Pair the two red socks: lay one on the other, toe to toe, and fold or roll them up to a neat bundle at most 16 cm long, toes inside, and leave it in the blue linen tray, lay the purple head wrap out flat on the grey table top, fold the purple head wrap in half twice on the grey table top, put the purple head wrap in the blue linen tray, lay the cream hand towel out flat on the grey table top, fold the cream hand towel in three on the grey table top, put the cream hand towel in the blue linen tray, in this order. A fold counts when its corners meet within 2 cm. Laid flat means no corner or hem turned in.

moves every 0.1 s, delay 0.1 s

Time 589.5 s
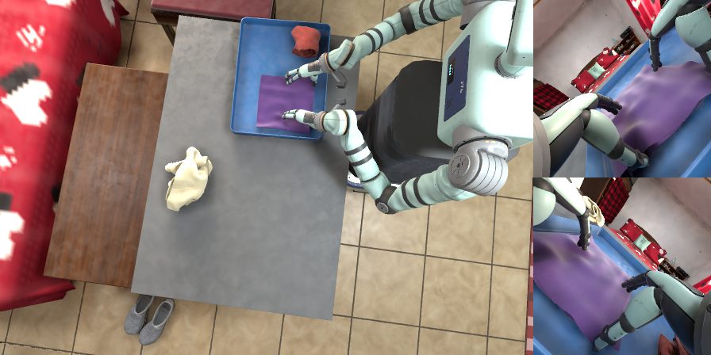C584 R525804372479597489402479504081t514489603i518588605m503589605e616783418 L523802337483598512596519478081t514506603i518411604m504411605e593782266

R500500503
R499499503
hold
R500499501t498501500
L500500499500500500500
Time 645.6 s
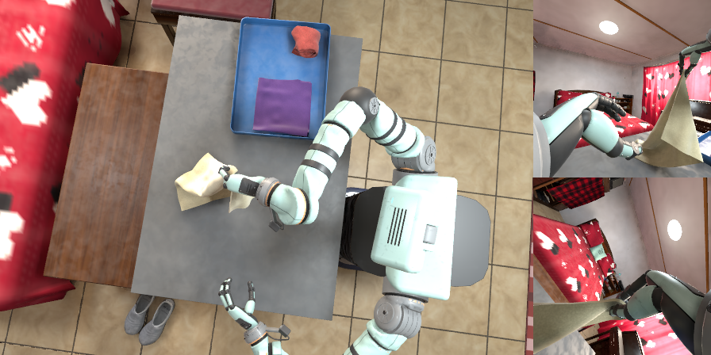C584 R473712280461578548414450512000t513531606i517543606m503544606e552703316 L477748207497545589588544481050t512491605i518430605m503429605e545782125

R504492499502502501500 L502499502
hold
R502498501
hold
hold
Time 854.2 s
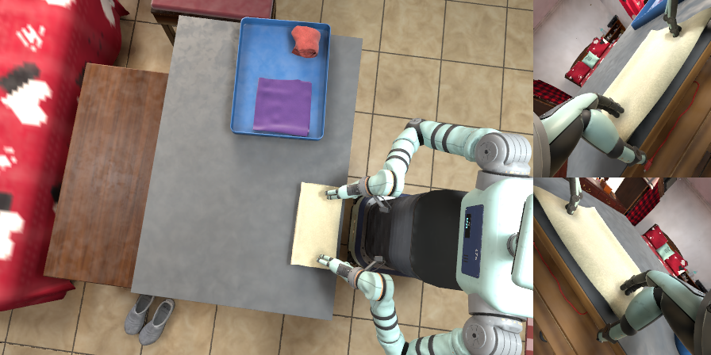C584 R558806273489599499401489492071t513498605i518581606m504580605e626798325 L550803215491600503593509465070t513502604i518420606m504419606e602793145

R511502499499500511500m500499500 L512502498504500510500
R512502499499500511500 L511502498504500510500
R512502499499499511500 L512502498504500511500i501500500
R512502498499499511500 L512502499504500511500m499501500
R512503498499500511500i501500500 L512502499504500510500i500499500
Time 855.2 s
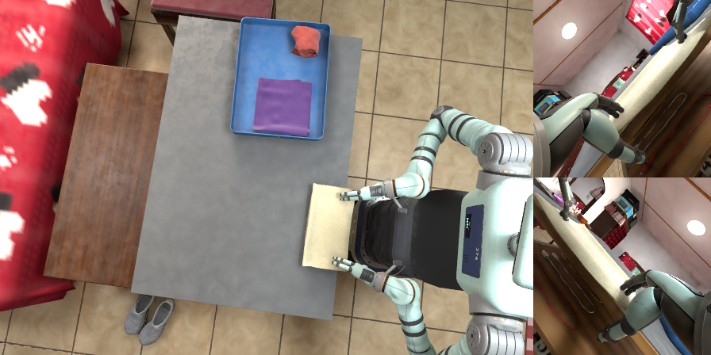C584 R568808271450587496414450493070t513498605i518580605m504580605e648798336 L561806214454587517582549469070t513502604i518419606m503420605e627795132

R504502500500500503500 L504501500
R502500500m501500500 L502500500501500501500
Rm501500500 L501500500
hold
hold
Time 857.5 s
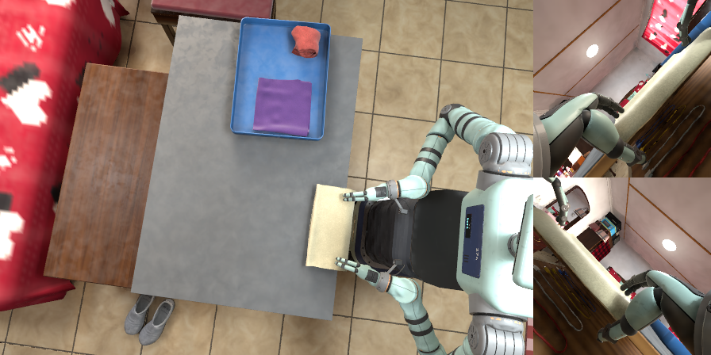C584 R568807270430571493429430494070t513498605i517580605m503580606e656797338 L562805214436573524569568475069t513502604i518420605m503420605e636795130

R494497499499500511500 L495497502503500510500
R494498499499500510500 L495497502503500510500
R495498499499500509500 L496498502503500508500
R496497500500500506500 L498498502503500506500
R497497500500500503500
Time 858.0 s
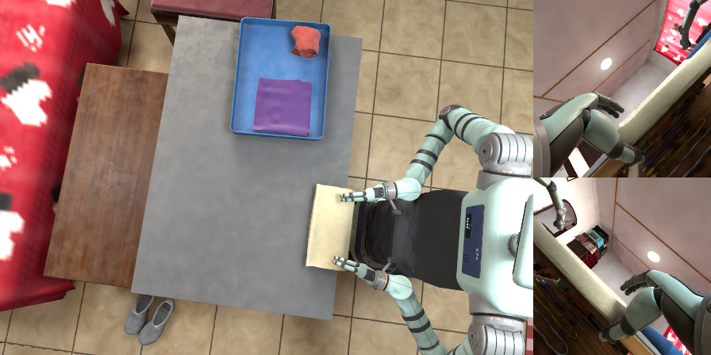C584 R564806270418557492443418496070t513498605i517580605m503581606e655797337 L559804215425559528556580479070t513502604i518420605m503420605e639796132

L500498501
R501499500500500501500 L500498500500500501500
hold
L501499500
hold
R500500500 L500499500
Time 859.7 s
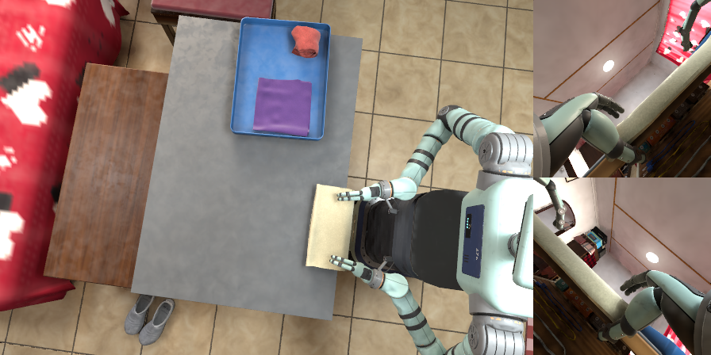C584 R562807271418556492444417496066t513500605i517578605m503579606e654797337 L556805216423557528554582480065t513500604i518422605m503422605e638797134

R501494499500501501500t500511500i500494500m500489500 L501493499t500495500i500502500m500504500
R501494500t500504500i500495500m500495500 L501494499t500495500i500503500m500501500
R501494500t500503500m500496500 L501494500t500499500i500502500m500502500
R501494499i500498500m500499500 L501494500t500496500i500505500m500505500
R501494499t500506499i500496499m500497499 L501494500t500498500i500501500m500501500
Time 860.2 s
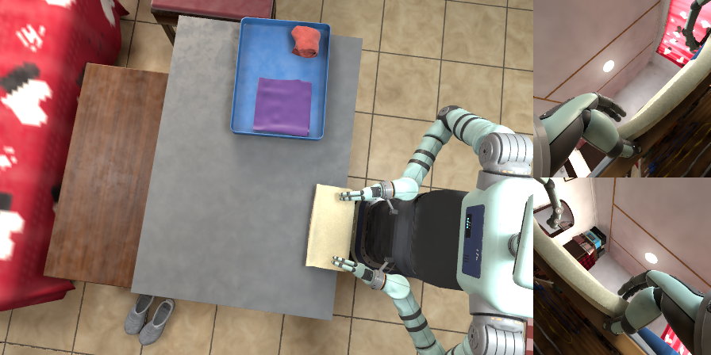C584 R562804270417556492444417496044t513511605i517567605m503567606e654798336 L556802216423557528554582480047t513490605i518431605m503431605e636796133

Rt500499500i501500500m500499500 Lt500493500i500504500m500502500
Rt500504500i500497500m500497500 Lt500499500i500501500
Rt500499500i500501500m500501500 Lt500496500i500504500m500503500
Rm500501500 L501498500t500501500i500501500m500501500
Ri500501500m500501500 Li500500499
Li500499500
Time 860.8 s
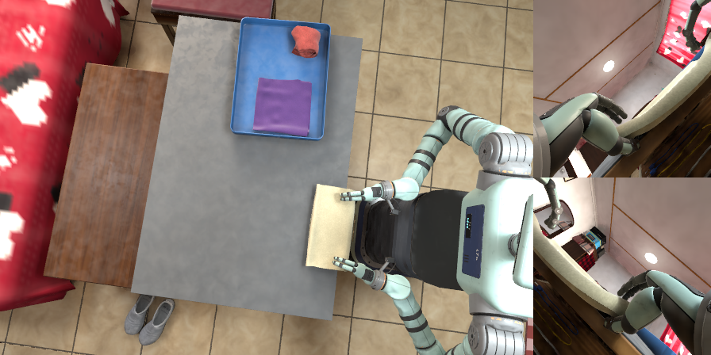C584 R562803270417556492444417496040t513513604i517565605m504566605e654798336 L556801216423557528554582480039t513486605i518435605m503434605e636796133

hold
Rt500502500i500498500m500498500 Lt500498500i500502500m500502500
Rt500505500i500495500m500495500 L501499500t500495500i500505500m500505500
R502499500m500495500 Li500505500
Rt500505500i500496500m500495500 L502500500t500495500i500505500m500505500
R502499499t500504500i500496500m500495500 Lt500496500i500505500m500505500
R502500499t500504500i500496500m500495500 L502500500499500501500t500496500i500505500m500505500
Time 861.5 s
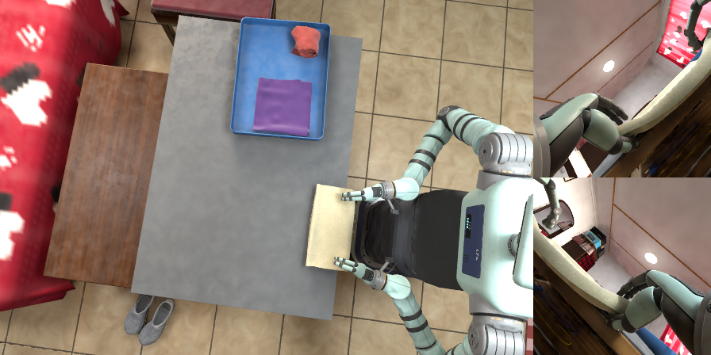C584 R562803270417556492444417496031t513517604i517561605m504560605e654798336 L557802216423557528554582480031t513483605i518440605m503439605e637796133

R502500500t500504500i500496500m500495500 L502501500t500496500i500505500m500505500
R502499500500499500500t500504500i500496500m500495500 L502500500t500495500i500505500m500505500
Rt500504500i500496500m500494500 L502499500t500495500i500505500m500505500
Rt499504500i500496500m500494500 Lt500495500i500505500m500505500
R501499500t499505500i500496500m500494499 Lt500495500i500505500m500505500
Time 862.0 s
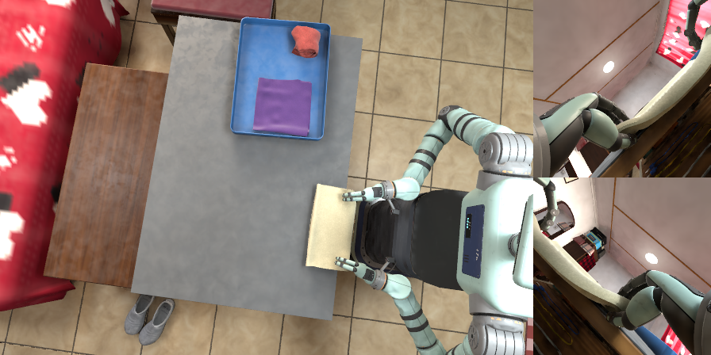C584 R562803270417556492444417496020t513522605i517555605m504554606e655797336 L557802216423557528553582479017t513477605i518447605m503447605e637796133

Ri500496500m500493499 Lt500495500i500505500m500505500
Rt500506500i500495500m500493499 Lt500494500i500506500m500505500
Rt500507499i500495500m500493499 L501499500t500499500i500507500m500506500
Rt500502500i500495500m500497499 Li500508499m500506499
Rt499502499i500494500 Li500510498m500507499
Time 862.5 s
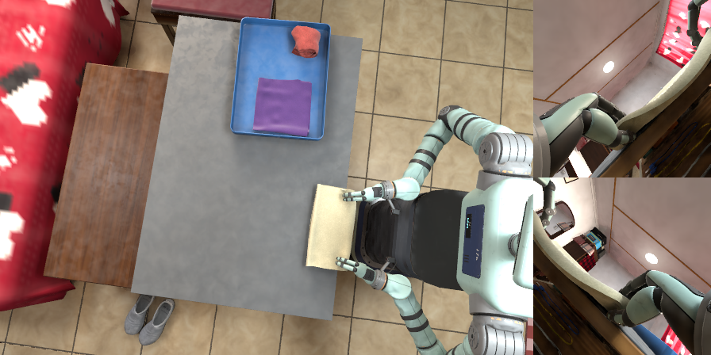C584 R563803270417556492444417496013t514524605i517550606m503549607e655797336 L557802216423557528553582479009t513473606i518452607m503452606e637796133

Ri500493499 Lm500507499
Ri500493499 Li499504499m500507499
Ri500493498 Lt500490498i499505498m500503498
Ri500493498 Lt500484496i499508497m501504497
Rt499505499i500497499m500498499 Lt501480494i499512495m501505496
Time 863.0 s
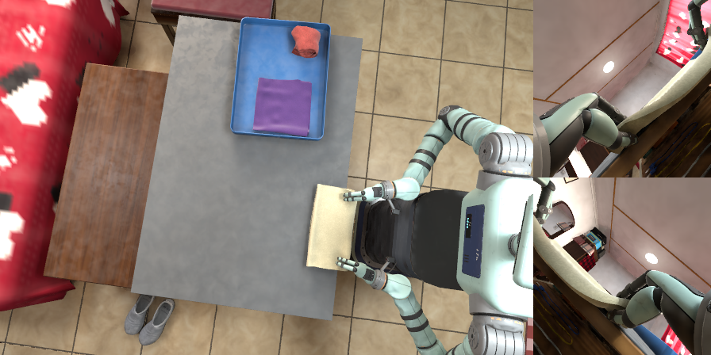C584 R563803270417556492444417496010t513523605i518544606m503548606e655797336 L557802216423557528553582479008t513478606i518457606m503457607e637796133

Rt500510498i499494498m500496498 Lt501481494
Rt500515496i499491497m500495498 Li497512495
Rt500516496i499490496
Rm501495498
Rt500515495i499489496
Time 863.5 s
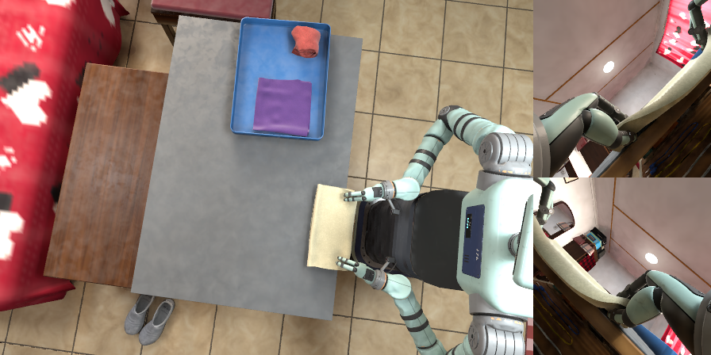C584 R563803270417556492445417496007t514525605i518544606m503545605e655797336 L557802216423557528553582479006t514475605i519457606m503456606e637796133

hold
hold
R501494500t500516495m500495498e496499502 L500493500500501499500
R501487500500500499500 L500487500501501498500
R498480500500501496500 L497480500500500496500
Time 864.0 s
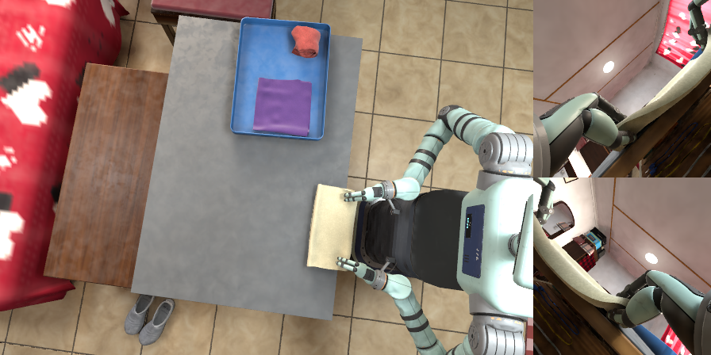C584 R563803270417556492444417496007t514525605i519543606m504544605e654797337 L557801216423558528554582479005t513474605i518456606m503456606e637796132

R495475500500501493500 L495475500499499493500
R493474501499500492500i497489496 L493474501499500491500e477497500
R491475502499500491500 L490474501499500490500
R488475502499500490500e473499497 L488475502498500489500
R486475502498500489500 L487476502498500489500
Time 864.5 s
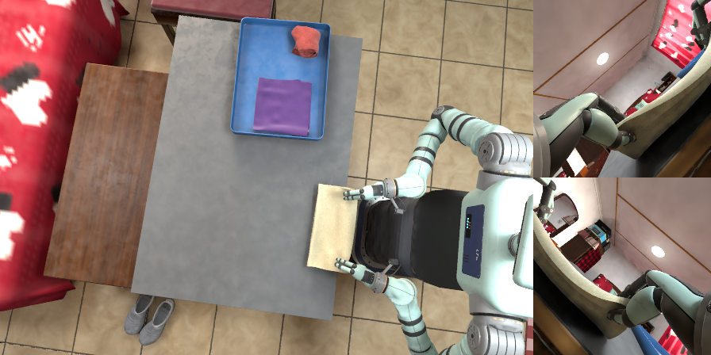C584 R559791270425566492434425497006t513525605i517543606m504544605e647797336 L553790216432568528564573478005t513475605i518456606m503457606e627795133

R485476502498500489500 L485476502499500490500
R485476502499500490500 L484476503499500490500e464495514
R484477502499500491500 L484477503498500490500
R482478502499500491500 L483478503498500491500
R481480503499500491500t501517495e465492488 L482479503499500491500
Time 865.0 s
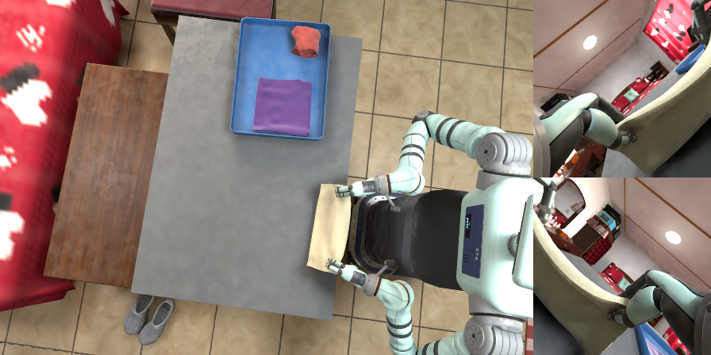C584 R551780271440579489421439499006t513524605i516543606m504543605e630797330 L545778217447581525578559476005t513475605i518457606m503457605e608793139

R481480503499500492500 L481479503499500492500
R481480503499500493500 L481480503499500493500
R481481503499500494500 L481481503499500494500
R480482503499500495500 L480482503499500495500e475483509
R479482503499500496500 L479483503499500495500
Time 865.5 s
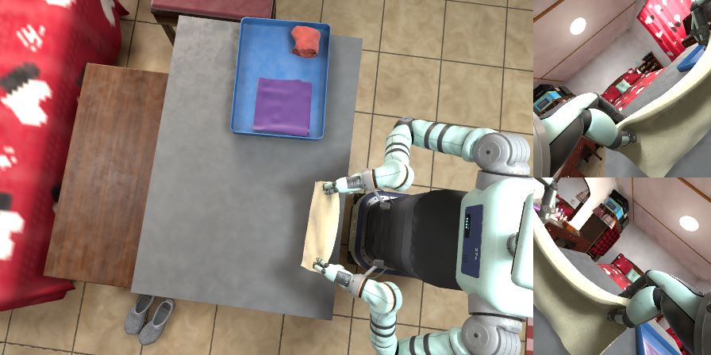C584 R540770273452587488412452500006t513524605i516542605m504543605e613791324 L534768219459588524585546475005t513475605i518457606m503457605e591787148

R479483503499500496500 L479483503500500496500
R478485503500501496500 L478484503500500497500
R477487503500500497500 L477486503500500497500
R477488504500500498500 L477488503500500498500
R477489505499500498500 L477489503499499498500
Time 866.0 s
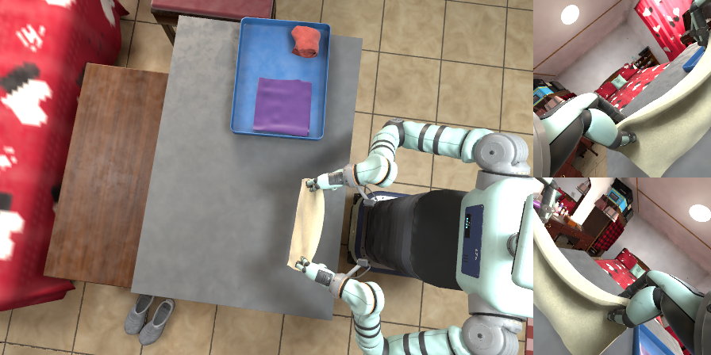C584 R527763274460591487409460500006t513524605i516542605m504543604e601783321 L521760221467591523589539474005t513475605i518457606m503457605e580778153

R477490504 L477490504
R478492504500501499500 L478492504500500499500
R479494504 L479493503
R484495502500500500500 L484495502500500500500
R490496502 L490496501
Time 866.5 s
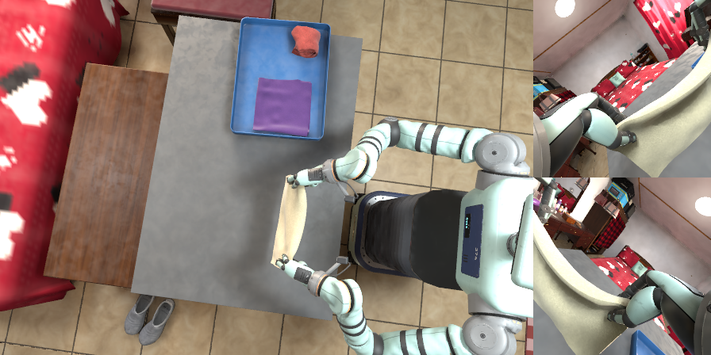C584 R514759276463592486407463501006t513524605i516542605m504543604e593775319 L507756223470593522590535475005t513475605i518457606m503457605e573771158

L496497500
L500498500
R501498500
R501498500
hold
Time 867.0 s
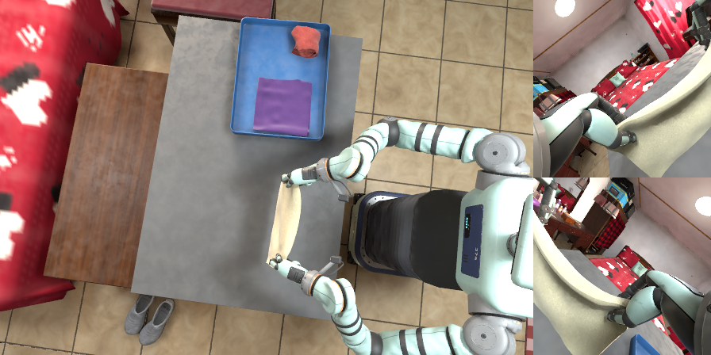C584 R511758277463592486407463501006t513524605i516542605m504543604e592773319 L504756223470593522590535475005t513475605i518457606m503457605e572770158

hold
hold
hold
hold
hold
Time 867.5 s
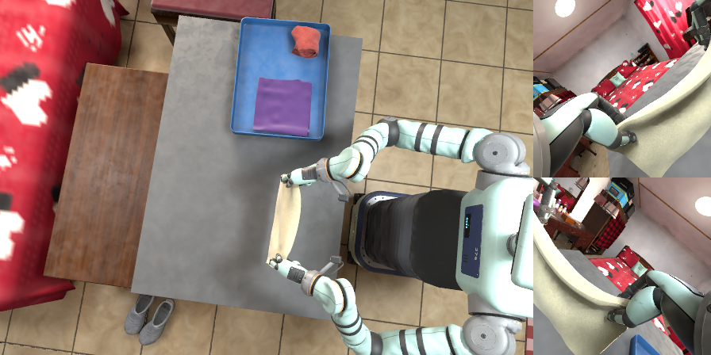C584 R511758277463592486407463501006t513524605i516542605m504543604e592773319 L504756223470593522590535475005t513475605i518457606m503457605e572770158

hold
B500499500
B501494500
B502487501
B502480501
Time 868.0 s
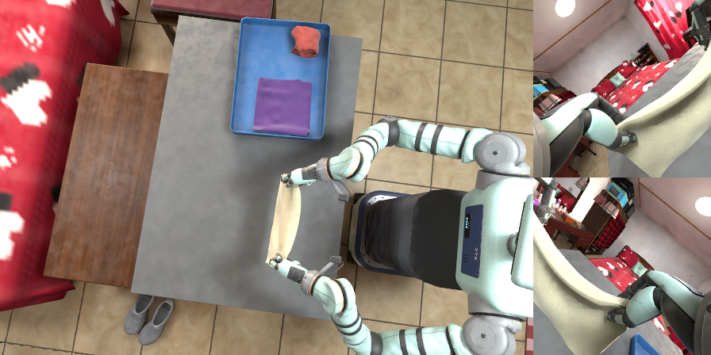C584 R511758277463592487407463501006t513524605i516542605m504543604e592773320 L504756223470593523590535475005t513475605i518457606m503457605e572770160

B503472501
B505464501
B506458502
B506453502
B507447502
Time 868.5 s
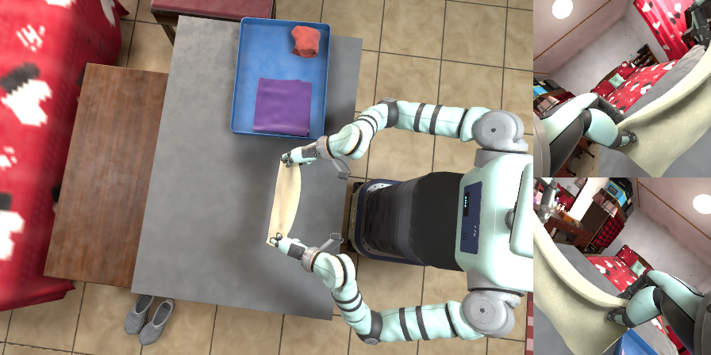C584 R511758294463592486407463500006t513524605i516542605m504543604e592774337 L504756240470593522590535475005t513475605i518457606m503457605e572770176

B508442503
B508438503
B508436502
B509433503
B509432503
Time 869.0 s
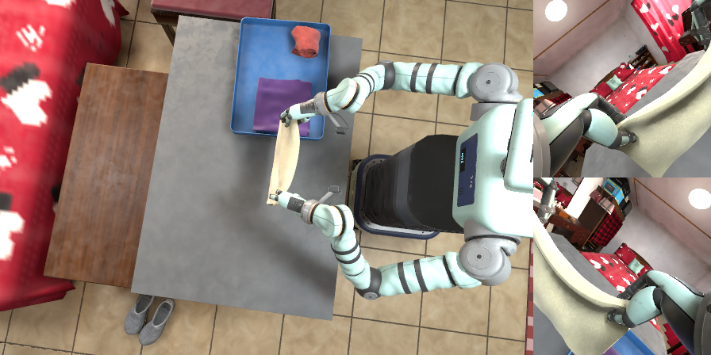C584 R510758326463592486407463499006t513524605i516542605m504543604e591774369 L504756272470593522590535476005t513475605i518457606m503457605e573770208

B509431503
B509431503
B508432503
B508434502
B508437502
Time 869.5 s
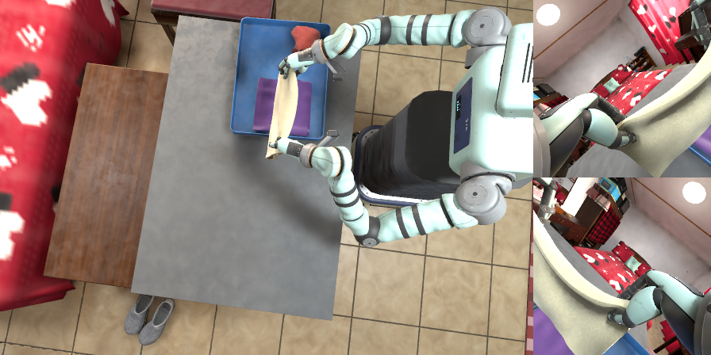C584 R509758362463592485407463498006t513524605i516542605m504543604e589773407 L504756308469593522591535477005t512475605i518457606m503457605e574770246

B508441503
B508446503
B507451502
B505456501
B504462501
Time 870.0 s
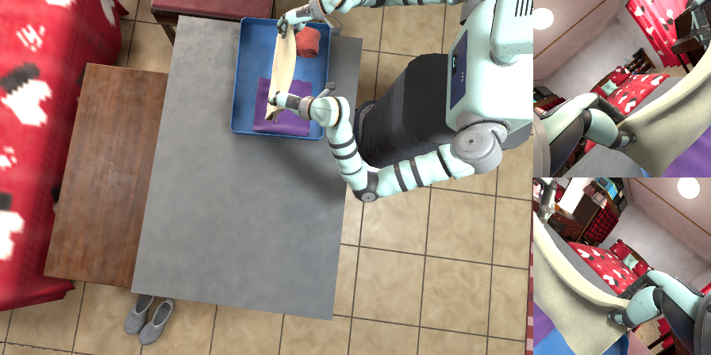C584 R508758394463592485407463498006t513524605i516542605m504543604e588773438 L503756340469593521591535478005t512475605i518457606m503457605e573770277

B504470502
B503477501
B502484501
B501492501
hold
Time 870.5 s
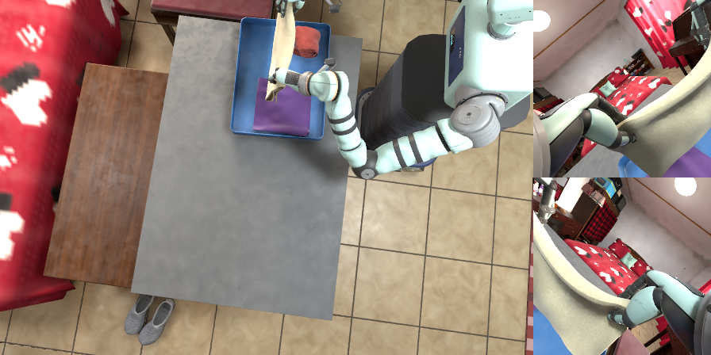C584 R507758409464592485407463497006t513524605i516542605m504543604e587773453 L503756355469593521591535478005t512475605i518457606m503457605e573770292

hold
hold
hold
hold
hold
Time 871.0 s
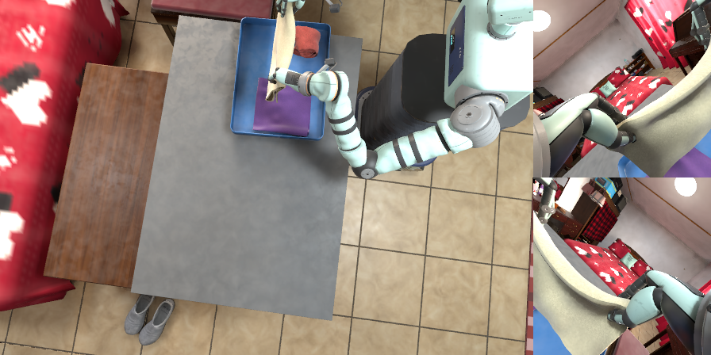C584 R507758408463592485407463497006t513524605i516542605m504543604e587773454 L503756354469593521591535478005t512475605i518457606m503457605e573770293

hold
hold
hold
hold
hold
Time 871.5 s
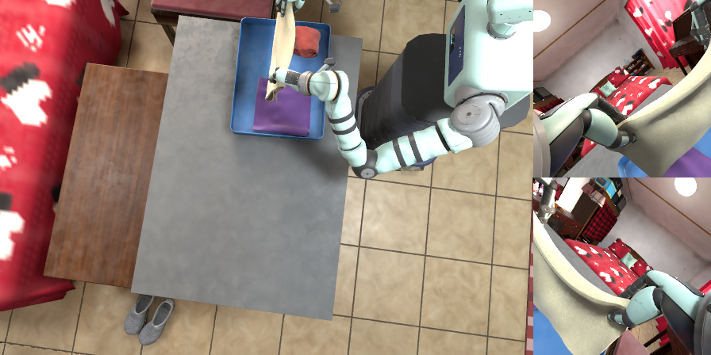C584 R507758408463592485407463497006t513524605i516542605m504543604e587773454 L503756354469593521591535478005t512475605i518457606m503457605e573770293

hold
hold
hold
hold
hold
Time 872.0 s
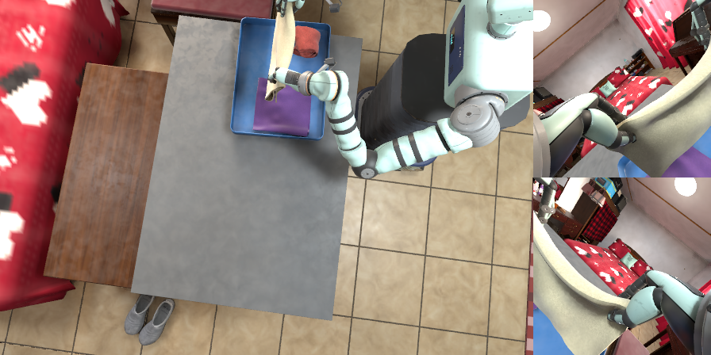C584 R507758409463592485407463497006t513524605i516542605m504543604e587773454 L503756354469593521591535478005t512475605i518457606m503457605e573770293

R496498501 L496498501
R489498503 L490498502500500501500
R483499504500499501500 L485500504500499502500
R480500505500499502500 L481501505
R479502505500500502500 L479501505500499502500
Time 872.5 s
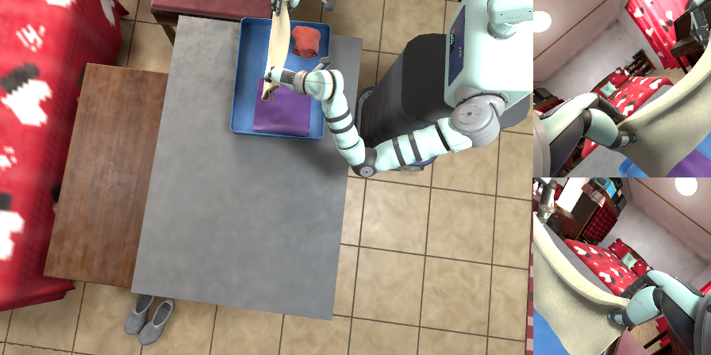C584 R502758409463592485407462496006t513524605i516542605m504543604e586772454 L498756355468592521591537479005t512475605i518457606m503457605e572769295

R478502504500500502500 L479502504
R479504503500500503500 L479504502500500503500
R480507502500500503500 L480507502500500503500
R480509502500500503500 L481511502500500503500
R482512502 L482513501
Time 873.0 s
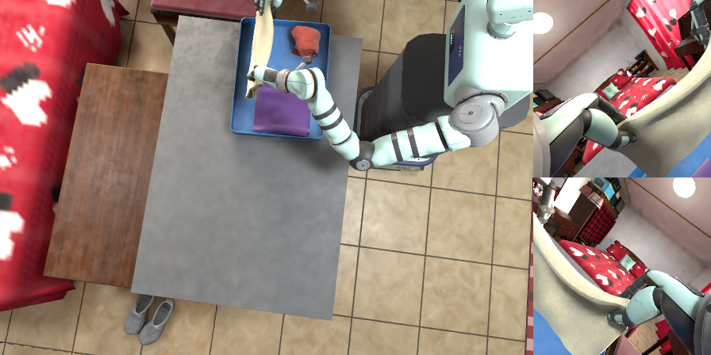C584 R490761411460590484409459496006t513524605i516542605m504543604e583768453 L486759357465591521590539479005t512475605i518457606m503457605e570766299

R486516502 L486516501500500502500
R490518501 L490518501
R494519500 L494518501
R497518500500500501500 L497517500
R499513500 L499513499
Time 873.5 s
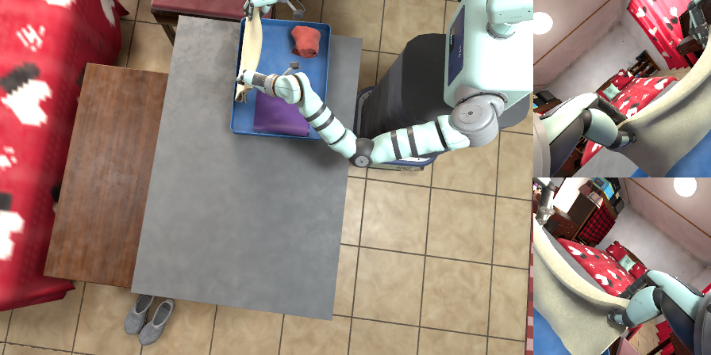C584 R482771412459590484409458496006t513524605i516542605m504543604e583769451 L478769358463590521589541479005t512475605i518457606m503457605e570768301

R500507500 L500508500
R501503500 L501503500
R502500500
hold
hold
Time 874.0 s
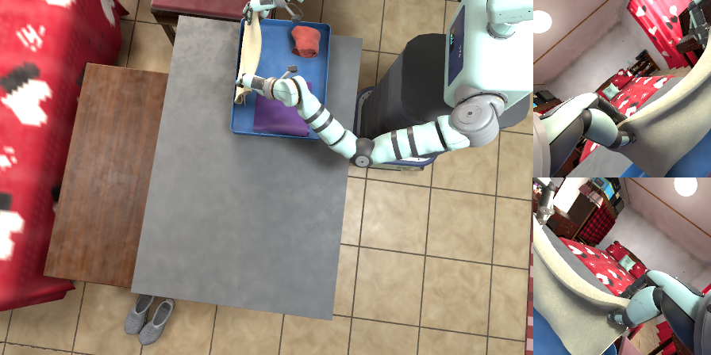C584 R481776412458589484410457496006t513524605i516542605m504543604e584771451 L477774358462590521589542479005t512475605i518457606m503457605e571770301

hold
hold
hold
hold
R502501500 L502499500
R502503500501500501500 L502501500
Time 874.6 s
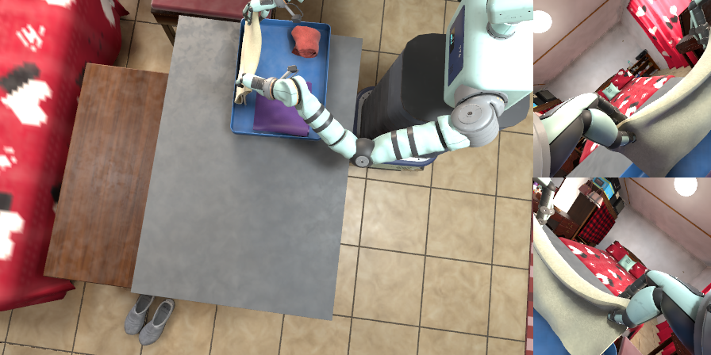C584 R481776412458589484410457496006t513524605i516542605m504543604e584771451 L477774358462590521589542479005t512475605i518457606m503457605e571770301

R503505500 L504502499501500501500
R505506499500499502500 L506503499501500502500
R508504499500499503500 L509503499501500503500
R510502500501500503500 L510502499500500503500
R510501500 L510502499500500503500
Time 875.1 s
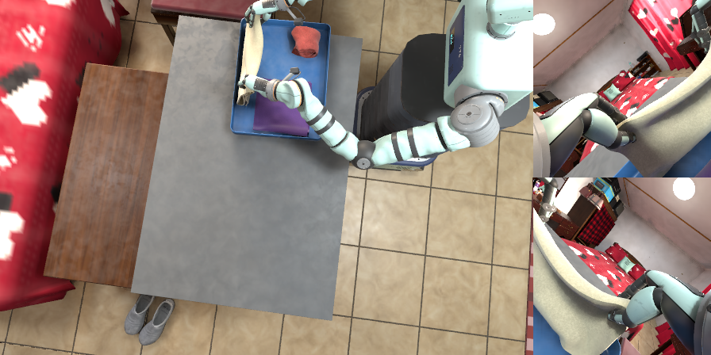C584 R483779412456588485411454495006t513524605i516542605m504543604e587774452 L479776358460589522587544480005t512475605i518457606m503457605e573773300

R510502499500500502500 L510502499
R509503499500500503500 L509503498500500502500
R508505499500500503500 L508504499500500503500
R506506499500500502500 L506506500500500503500
R504507500500500502500 L504507500500500502500
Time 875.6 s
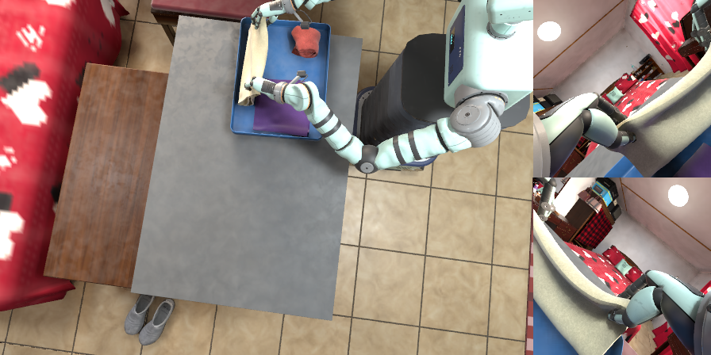C584 R487782411451586485413450495006t513524605i516542605m504543605e591779453 L484778357455587522585549480005t512475605i518457606m503457605e577778298

R502508500 L502508500
R501507500500500501500 L501508500501500501500
R500506501 L500508500
R499505500 L500507500
R499503500 L500504500
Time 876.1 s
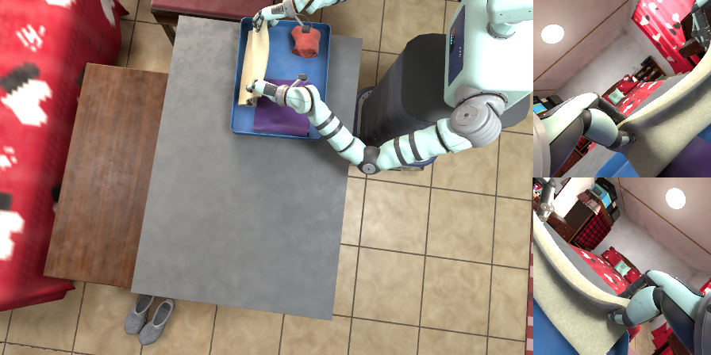C584 R487786412449585485415448496006t513524605i516542605m504543605e593782453 L484783357453586522584551480005t512474605i518457606m503457605e580781298

L500501500
R501499500
hold
L501498500
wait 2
R499495500500500501500 L500495500500500501500
R496491500500500502500 L498491500499500502500
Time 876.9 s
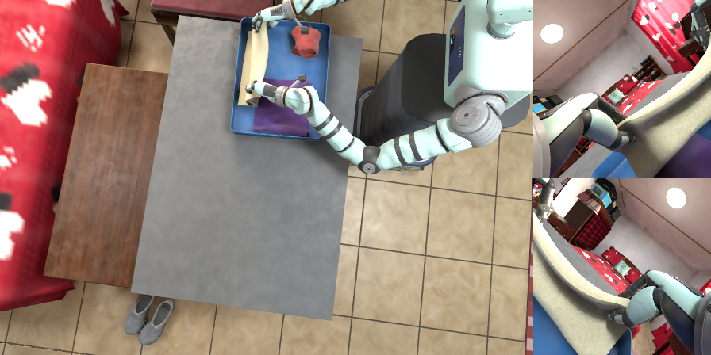C584 R487788411449585485415448495006t513524605i516542605m504543605e593782452 L484785357453586522584551480005t512474605i518457606m503457605e580781298

R495486500501500503500 L497487500499500503500
R495482500501500504500 L497484501500500504500
R497481500500500504500 L497482500500500504500
R498481499500500505500 L498482499500500505500
R499482496501500506500 L500483495501500506500
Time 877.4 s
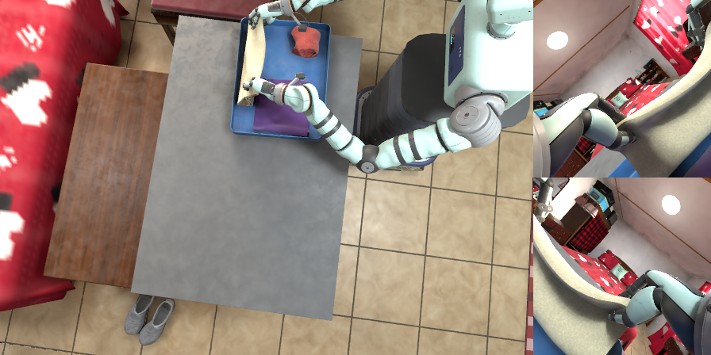C584 R484781412445582486418444495006t513524605i516542606m504543605e591780452 L482779357449583521581555480005t513474605i518457606m503457606e578779298

R500484492501500507500 L500484492501500507500
R500488487500500507500 L500487487501500507500e502498488
R500492483500500507500 L501492483501500507500
R500496482501500506500 L501496482501500506500
R500498482501500505500 L500498482500500505500
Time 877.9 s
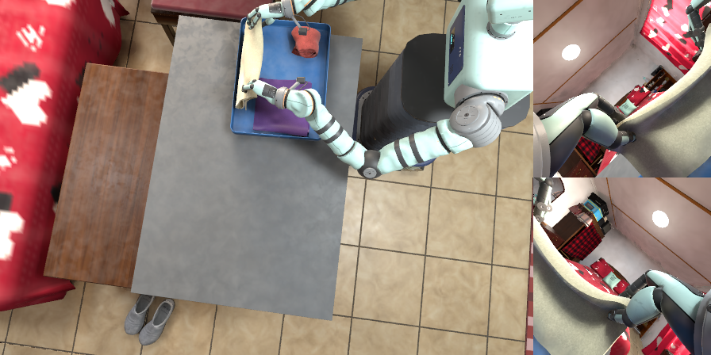C584 R482773406435575487425434495006t513525605i516543606m504543605e590780448 L481772352439576522574565481005t513474605i518456606m503457606e580779293

R500499482500500504500 L499499482500500504500
R499500483500500503500e497499488 L499499482500500503500
R498501484500500503500 L498500484500500503500
R498501486500500503500 L498502486501500503500
R499502491 L498503490
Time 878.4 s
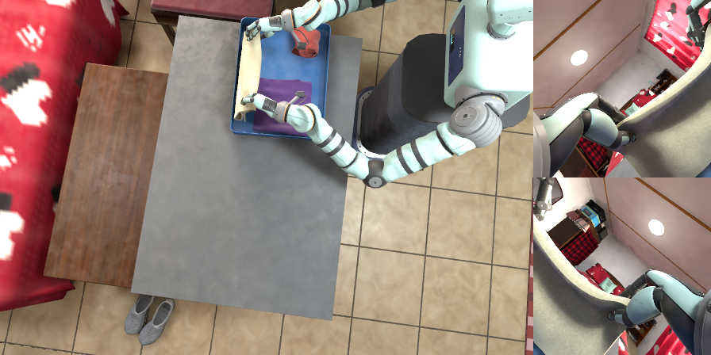C584 R481774396430570487430429494006t513525605i516543606m504543605e590781441 L480772342434571523569570481005t513474605i518456606m503457606e583779286

R499502494e496496499 L499502494500500501500
R500500498500500501500 L500500498
hold
hold
hold
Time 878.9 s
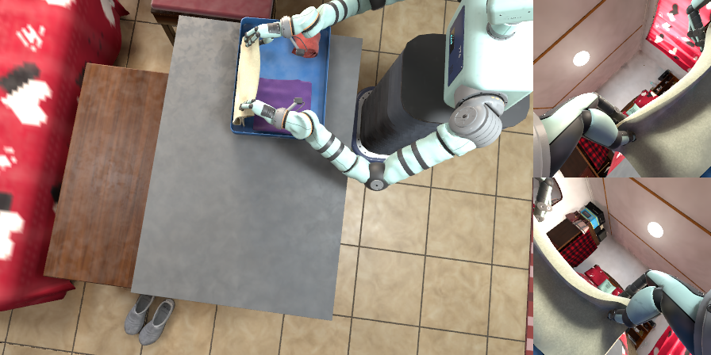C584 R480775393429569487431428494006t513525605i516543606m504543605e589781439 L479773339433570523568571481005t513474605i518456606m503457606e584779285

hold
hold
L501498501
L501498502
hold
hold
